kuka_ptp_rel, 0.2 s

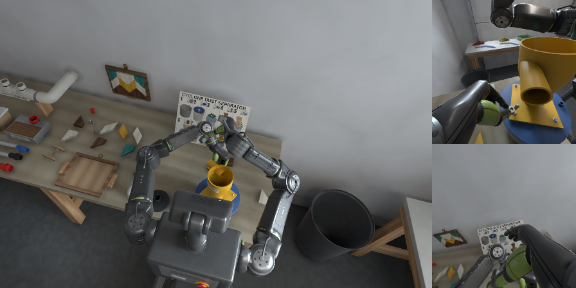R joints 97 13 -47 105 54 -101 113, 473 54 493, 27 72 -64, 94 -35 0, 96, tips 15 -12 123, 21 106 124, 3 107 126, -13 107 121, -28 104 102. L joints 85 20 -79 67 130 -87 -32, 440 6 216, -56 -2 -83, 2 100 -3, 0, tips 16 -41 125, 16 -54 125, 6 -45 63, -10 -43 56, -22 -42 51. Torso joints 402. Base. Camera -229 -60 1314, 60 8 -80, 23 -97 7

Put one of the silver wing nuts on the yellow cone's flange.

L: PTP_REL {A1 -0.18, A2 -4.93, A3 0.00, A4 -4.14, A5 -0.17, A6 -4.63, A7 -4.50}
